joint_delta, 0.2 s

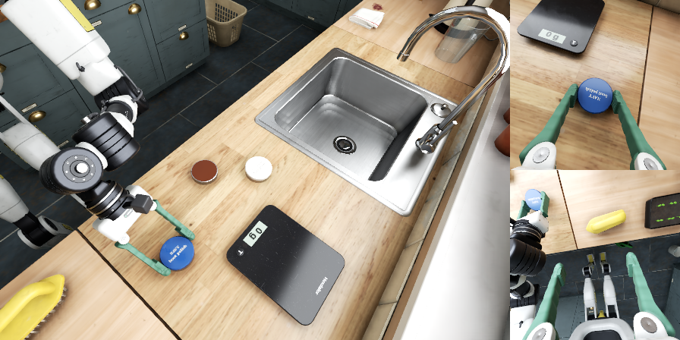R joints 167 3 -124 101 -50 43 -172, 510 -50 1164, 0 0 -100, 0 -100 0, 124. L joints 61 8 -29 99 -44 -93 81, 697 148 933, 63 11 -76, 18 -98 0, 68. Torso joints 455. Camera 896 118 1500, -29 45 -84, 78 62 6

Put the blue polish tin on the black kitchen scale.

R500501500501500500500500 L500471540512493469464494
